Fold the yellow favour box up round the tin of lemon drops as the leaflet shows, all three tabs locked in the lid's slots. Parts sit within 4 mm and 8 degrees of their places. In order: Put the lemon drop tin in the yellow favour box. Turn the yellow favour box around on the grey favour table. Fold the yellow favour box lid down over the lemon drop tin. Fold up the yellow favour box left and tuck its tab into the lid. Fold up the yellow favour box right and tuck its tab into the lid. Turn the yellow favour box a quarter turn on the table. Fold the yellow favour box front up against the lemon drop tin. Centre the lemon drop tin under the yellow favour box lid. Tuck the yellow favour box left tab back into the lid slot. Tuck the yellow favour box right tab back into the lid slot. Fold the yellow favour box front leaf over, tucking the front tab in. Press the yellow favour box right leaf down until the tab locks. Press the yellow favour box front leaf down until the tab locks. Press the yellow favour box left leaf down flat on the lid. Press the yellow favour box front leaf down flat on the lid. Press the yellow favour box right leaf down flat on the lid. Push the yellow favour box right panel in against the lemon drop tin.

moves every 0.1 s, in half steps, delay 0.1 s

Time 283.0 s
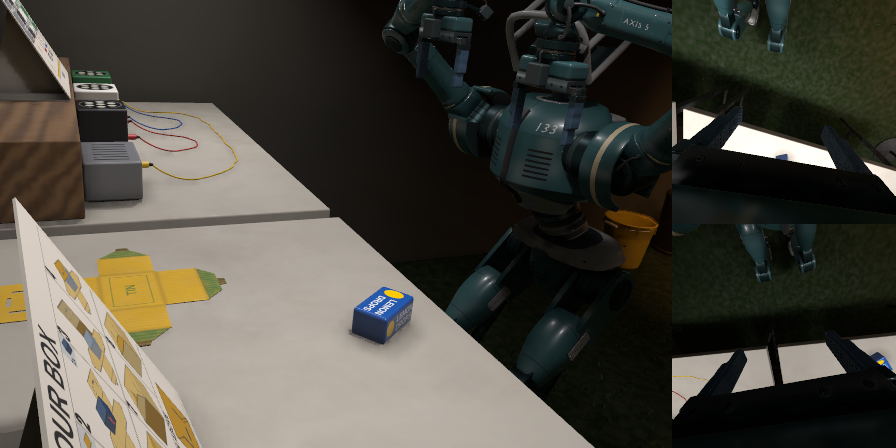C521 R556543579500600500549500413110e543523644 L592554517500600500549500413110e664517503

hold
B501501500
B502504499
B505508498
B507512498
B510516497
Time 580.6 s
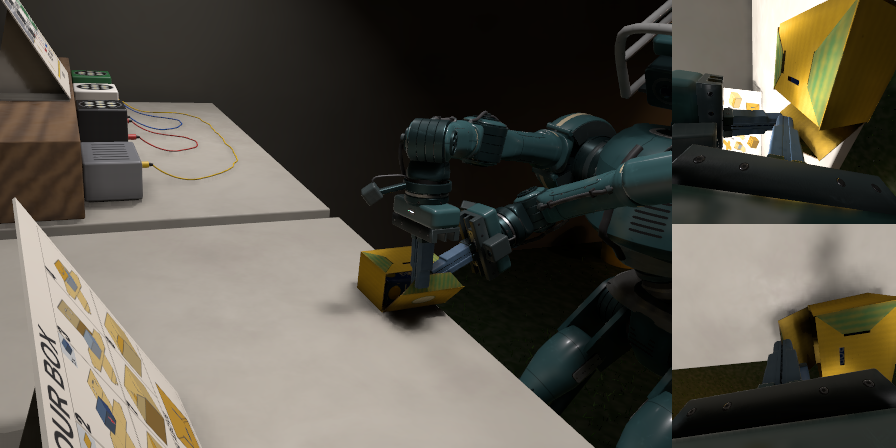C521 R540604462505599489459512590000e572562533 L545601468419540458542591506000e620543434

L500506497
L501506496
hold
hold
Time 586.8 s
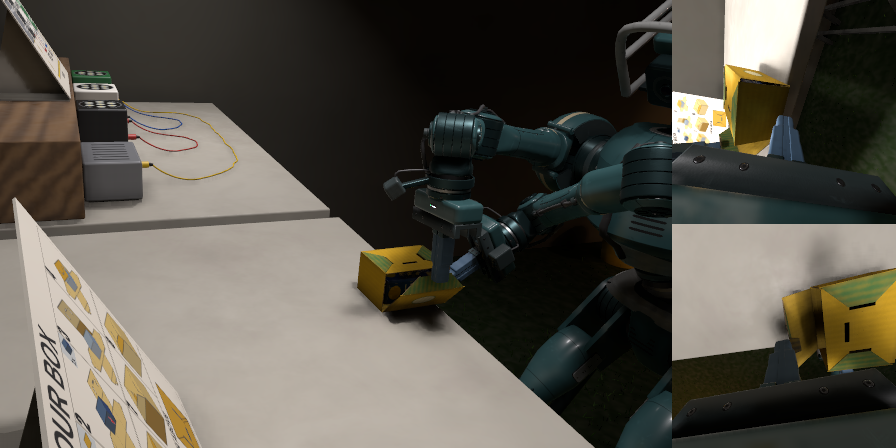C521 R547601462504600491459510591000e570559536 L555617492422553466548585522000e610551446

R494492513499500499500
R493494517497500497500
R493494520496500499500
R494494519496500499500
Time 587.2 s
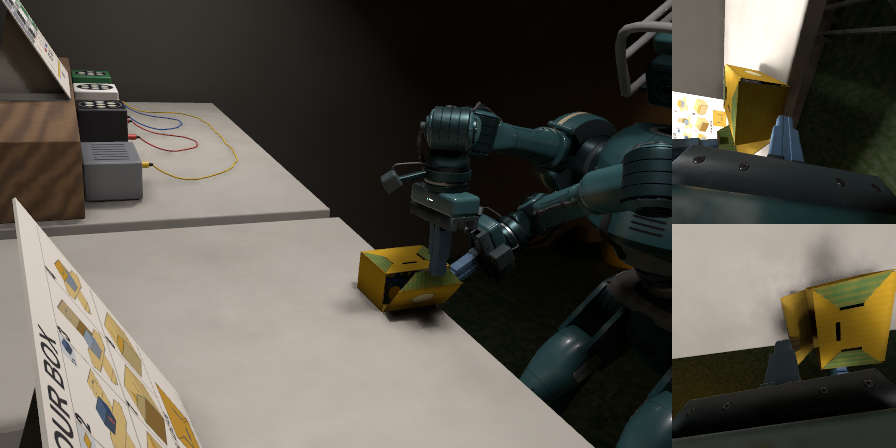C521 R546599465505599490459511591000e568559541 L555617492422553466548585522000e610551446

R493496517497500497500
R493498517497500497500
R493498517496500499500e489496525
R490498518496500499500
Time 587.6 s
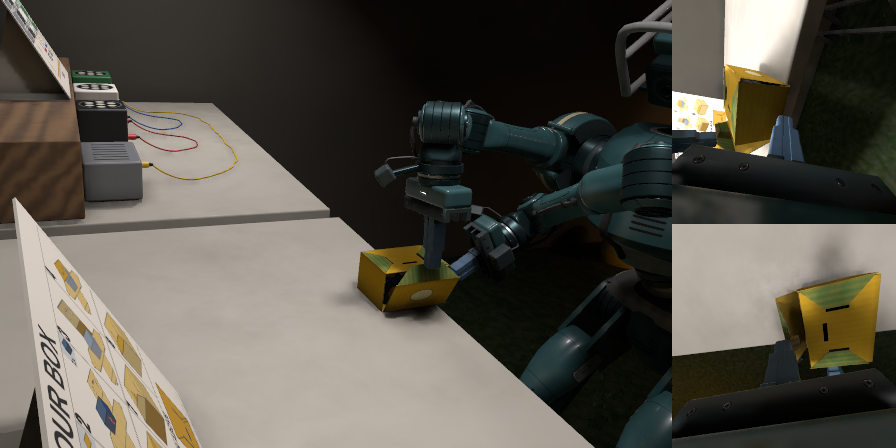C521 R544598468506599487459514590000e566559545 L555617492422553466548585522000e610551446

R490498518497500497500
R490500518496500496500
R491502516494500498500
R492502515496500499500 L500500500
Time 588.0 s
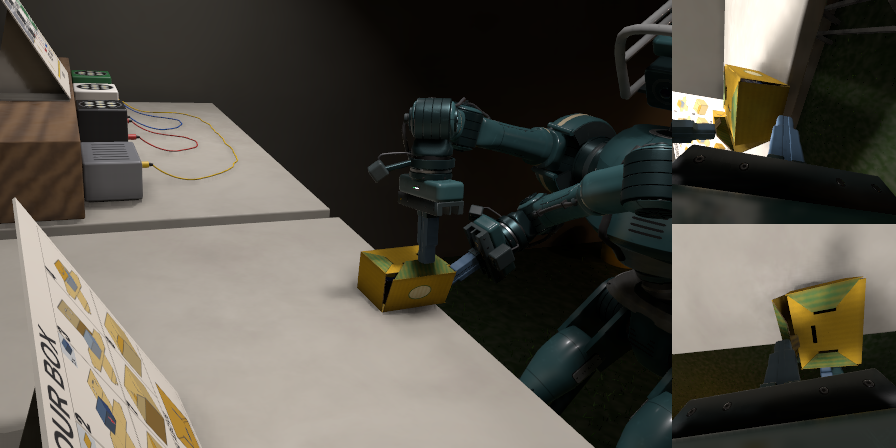C521 R543598472507599484459517590000e563559550 L555617492422553466548585522000e610552446

R495502512
R496502510499500499500
R498502509
R498502509499500499500
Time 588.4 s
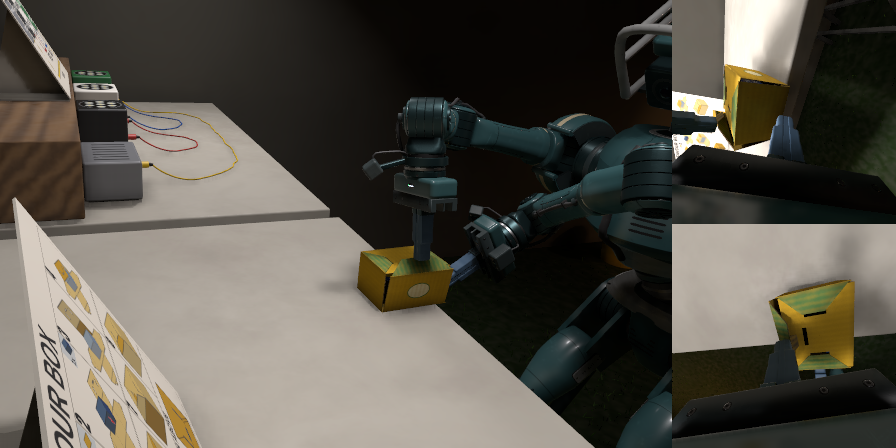C521 R541598474508598482460520589000e562560554 L555617492422553466548585522000e610552446

R499502507
R499504507
R498502506
hold
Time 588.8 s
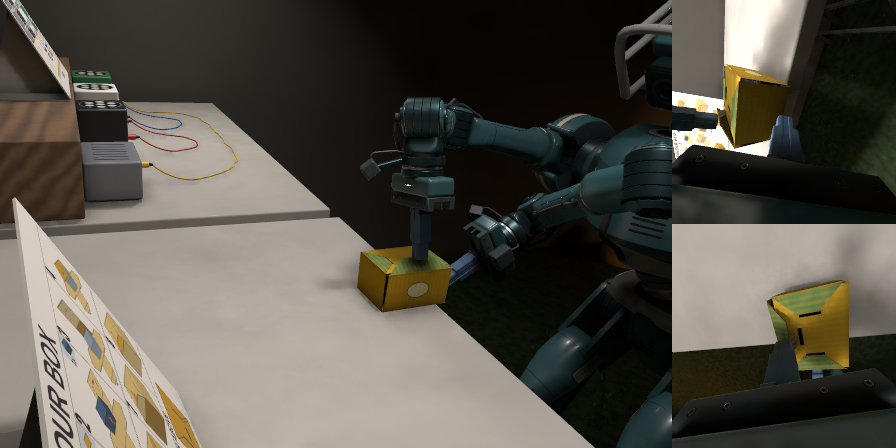C521 R541599476508598481460521589000e561561556 L555617492422553466548585522000e610552446

R499500501
hold
hold
R499500501
R497500503
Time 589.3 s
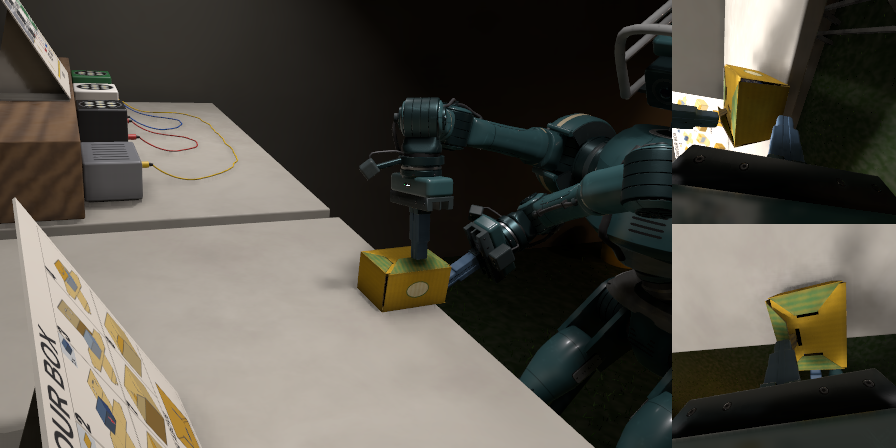C521 R541599476509598481460521589000e561561556 L555617492422553466548585522000e610552446

hold
R500500503
R500502503
hold
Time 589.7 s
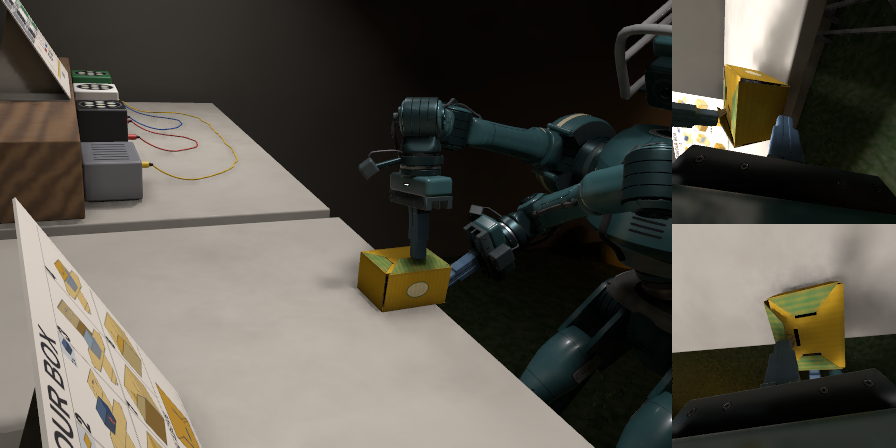C521 R540599477508598481460520589000e561561556 L555617492422553466548585522000e610552446

R500502503499500499500
R499502504
hold
R499500501
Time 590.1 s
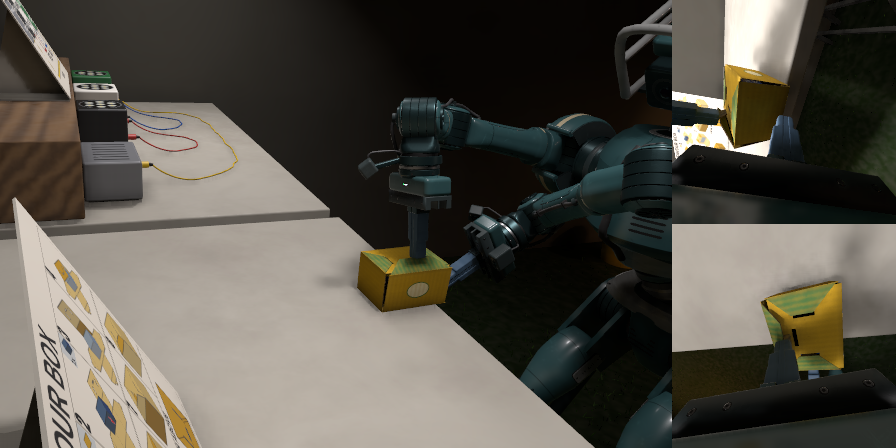C521 R540599478509598481460521589000e560561557 L555617492422553466548585522000e610552446

R499500501
hold
hold
hold
